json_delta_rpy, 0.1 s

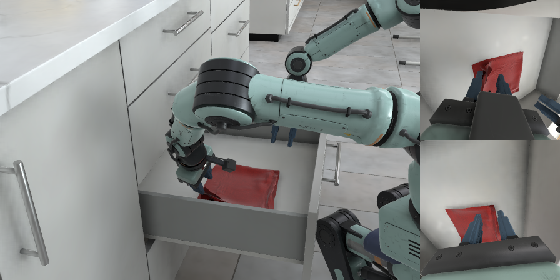R 442 67 467, 4 15 -99, -70 -70 -14, 35. L 421 329 432, 38 -36 -85, 39 -77 50, 34. Camera -431 761 1075, 77 -41 -48, -49 -87 -3

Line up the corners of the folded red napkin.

{"left": {"position": {"x": -3.0, "y": -4.8, "z": -4.9}, "rotation": {"roll": 0.6, "pitch": 2.6, "yaw": -0.5}, "grip": 0.49}}
